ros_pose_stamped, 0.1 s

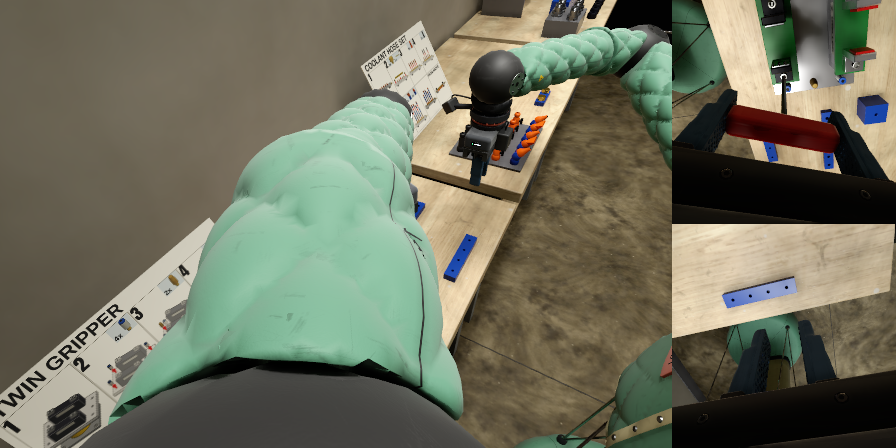R 524 -271 219, -1 1 -100, -1 -100 -1, 28. L 600 7 264, 0 0 -100, 92 -39 0, 83. Base. Camera 376 408 738, 45 -56 -70, -83 -54 -11
right_pose: {position: {x: 0.5237, y: -0.2708, z: 0.2187}, orientation: {x: -1.000, y: 0.007, z: 0.005, w: 0.004}}
right_gripper: {position: 0.0278}
left_pose: {position: {x: 0.6000, y: 0.0068, z: 0.2637}, orientation: {x: 0.834, y: 0.552, z: 0.000, w: 0.000}}
left_gripper: {position: 0.0831}
base: {forward: 0.0000, left: 0.0000, turn_left: 0.000}

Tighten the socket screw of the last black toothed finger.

right_pose: {position: {x: 0.5238, y: -0.2705, z: 0.2187}, orientation: {x: -1.000, y: 0.007, z: 0.005, w: 0.005}}
left_pose: {position: {x: 0.6000, y: 0.0076, z: 0.2604}, orientation: {x: 0.834, y: 0.551, z: 0.000, w: 0.000}}
left_gripper: {position: 0.0601}
